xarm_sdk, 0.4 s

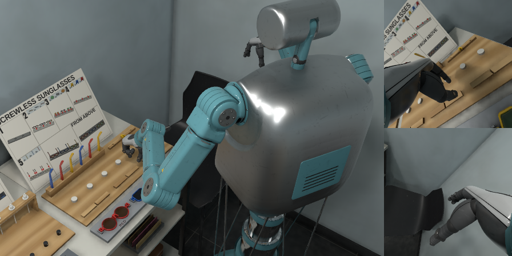R 485 -201 309, 0 0 -100, 100 0 0, 96, tips 15 -12 123, 21 106 124, 4 106 125. L 395 352 63, -1 -4 -100, -86 -52 3, 14, tips 15 -26 125, 15 -67 126, 7 -43 73. Base. Camera -757 772 1264, 66 -38 -65, -45 -89 7
right.set_servo_cartesian([485.1, -201.1, 309.0, 180.0, 0.1, 90.0])
right.set_gripper_position(850)
right.move_thumb(15.0, -11.9, 123.1)
right.move_index(21.2, 105.6, 124.3)
right.move_middle(4.0, 106.1, 125.3)
left.set_servo_cartesian([394.9, 352.3, 63.5, 178.5, -1.6, -58.9])
left.set_gripper_position(123)
left.move_thumb(15.3, -26.4, 124.6)
left.move_index(15.1, -67.3, 125.8)
left.move_middle(6.5, -43.4, 73.4)
base.move(0.0, 0.0, 0.0)

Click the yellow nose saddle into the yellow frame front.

right.set_servo_cartesian([485.3, -201.1, 308.8, 180.0, 0.0, 90.0])
left.set_servo_cartesian([491.6, 345.7, 63.6, 178.7, -2.2, -60.5])
left.set_gripper_position(122)
left.move_thumb(15.5, -26.5, 124.6)
left.move_index(15.5, -66.7, 125.3)
left.move_middle(6.3, -43.4, 73.8)
